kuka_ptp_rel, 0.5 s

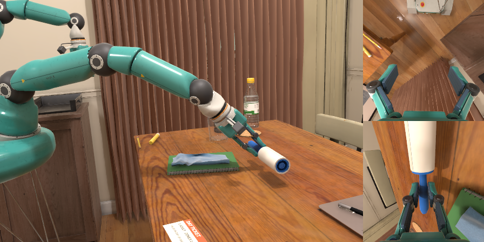R joints 72 53 46 30 27 -141, 350 -881 815, 47 -49 -74, -51 53 -68, 18. L joints -41 37 84 -16 73 47, 434 -61 1020, 0 0 -100, 0 100 0, 96. Torso joints 505. Camera -497 -1215 1094, 80 56 -21, 56 -83 -7

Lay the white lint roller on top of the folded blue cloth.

R: PTP_REL {A1 -4.21, A2 -8.16, A3 12.59, A4 -25.42, A5 -7.06, A6 37.22}
R: GRIP(0.0)
